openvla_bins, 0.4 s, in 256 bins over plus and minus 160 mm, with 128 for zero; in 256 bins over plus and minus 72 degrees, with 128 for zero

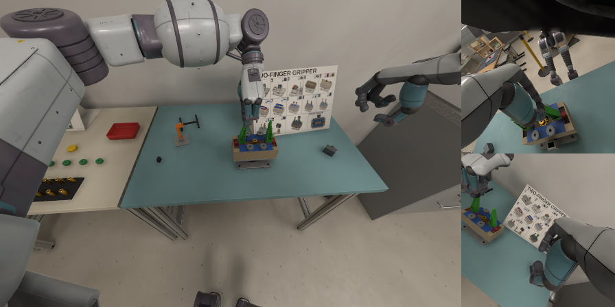R 382 -103 422, 0 63 78, -26 -75 61, 13, tips 24 34 133, 26 82 135, 9 54 93. L 56 -117 536, -1 66 75, -19 -74 65, 7, tips 22 -38 153, 24 -74 155, 9 -56 78. Base. Head 11 51. Camera 561, 0 -63 -77

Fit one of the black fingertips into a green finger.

128 128 128 128 128 128 30 128 128 128 128 128 128 128 128 128 128 128 128 128 128 128 17 127 136 130 127 120 130 128 128 128 128 128 128 128 128
